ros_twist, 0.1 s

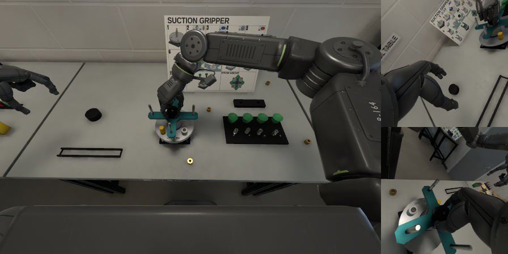R 418 61 129, 0 0 -100, -55 84 0, 22, tips 12 16 104, 13 64 105, 5 37 62, -8 34 56, -18 32 50. L 380 400 222, 0 0 -100, -91 42 0, 64, tips 12 -1 105, 20 -78 105, 5 -78 105, -9 -34 56, -18 -33 50. Base. Head 0 57. Camera 123 2 494, 54 0 -84, 0 -100 0

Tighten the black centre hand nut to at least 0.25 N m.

right_twist: {linear: {x: 0.001, y: 0.004, z: -0.009}, angular: {x: -0.01, y: 0.00, z: -1.72}}
right_gripper: {position: 0.019}
right_thumb: {thumb_x: 0.000, thumb_y: 0.014, thumb_z: 0.000}
right_index: {index_x: 0.000, index_y: 0.000, index_z: 0.000}
right_middle: {middle_x: 0.000, middle_y: 0.000, middle_z: 0.000}
right_ring: {ring_x: 0.000, ring_y: 0.000, ring_z: 0.000}
right_little: {little_x: 0.000, little_y: 0.000, little_z: 0.000}
left_twist: {linear: {x: 0.000, y: 0.000, z: 0.000}, angular: {x: 0.00, y: 0.00, z: 0.00}}
left_gripper: {position: 0.065}
left_thumb: {thumb_x: 0.000, thumb_y: 0.000, thumb_z: 0.000}
left_index: {index_x: 0.000, index_y: 0.000, index_z: 0.000}
left_middle: {middle_x: 0.000, middle_y: 0.000, middle_z: 0.000}
left_ring: {ring_x: 0.000, ring_y: 0.000, ring_z: 0.000}
left_little: {little_x: 0.000, little_y: 0.000, little_z: 0.000}
cmd_vel: {linear: {x: 0.000, y: 0.000}, angular: {z: 0.00}}
head: {pan: 0.00, tilt: 0.00}
